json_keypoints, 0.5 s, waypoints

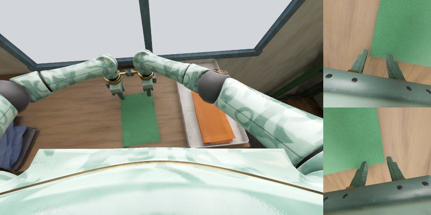R 493 73 827, -1 2 -100, 99 16 -1, 45. L 474 215 824, 0 -1 -100, -99 -15 0, 44. Base. Head 0 64. Camera 117 1 1385, 44 0 -90, 0 -100 0
{"right": {"points": [494.4, 71.1, 947.4, 461.2, 67.7, 827.6, 525.1, 78.2, 827.2]}, "left": {"points": [473.8, 216.5, 944.2, 442.1, 210.1, 824.2, 505.8, 220.1, 824.1]}, "base": [0.0, 0.0, 0.000], "head": [-0.001, 1.118]}

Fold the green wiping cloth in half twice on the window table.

{"right": {"points": [496.2, 73.6, 915.5, 463.5, 68.5, 795.7, 527.4, 79.0, 795.4]}, "left": {"points": [477.8, 213.5, 915.0, 444.9, 208.2, 795.3, 508.6, 218.2, 794.7]}, "base": [0.0, -0.1, 0.000]}
